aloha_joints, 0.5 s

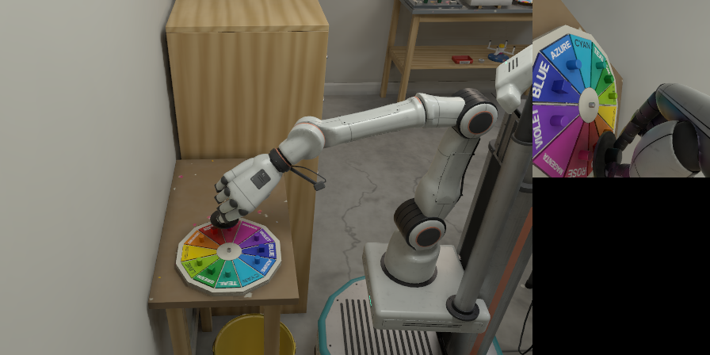R joints -12 -17 116 5 32 -80, 600 117 81, 59 -32 -74, 48 88 0, 7, tips 22 47 176, 22 86 178, 10 63 89, -15 60 80, -31 60 72. Torso joints 200. Camera 457 1069 881, 3 -81 -58, -100 -4 0
[-0.216, -0.291, 2.029, 0.084, 0.556, -1.394, 0.05, 0.022, 0.047, 0.176, 0.022, 0.086, 0.178, 0.010, 0.063, 0.089, -0.015, 0.060, 0.080, -0.031, 0.060, 0.072, 0.200]

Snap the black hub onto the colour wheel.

[-0.354, -0.275, 2.070, 0.148, 0.492, -1.404, 0.00, 0.023, 0.058, 0.173, 0.024, 0.076, 0.175, 0.009, 0.063, 0.089, -0.015, 0.061, 0.079, -0.030, 0.059, 0.073, 0.200]
